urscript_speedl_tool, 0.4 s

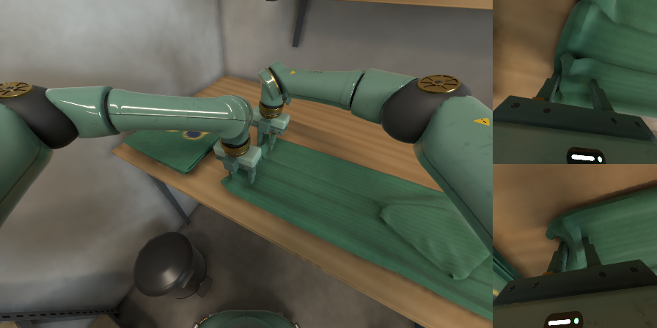R 65 397 421, -3 100 -6, 88 0 -47, 31. L -14 398 291, 8 100 4, 88 -5 -47, 56. Base. Head 0 50. Camera 414, 0 77 64, 100 0 0

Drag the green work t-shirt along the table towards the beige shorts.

speedl(in_tool([0.000, 0.000, 0.000, 0.01, 0.00, 0.00]), a=5) # right
rq_move(194) # right
speedl(in_tool([-0.001, 0.000, -0.001, -0.01, -0.01, 0.00]), a=5) # left
rq_move(135) # left
set_base([0.000, 0.000, 0.000])
set_head([0.00, 0.00])
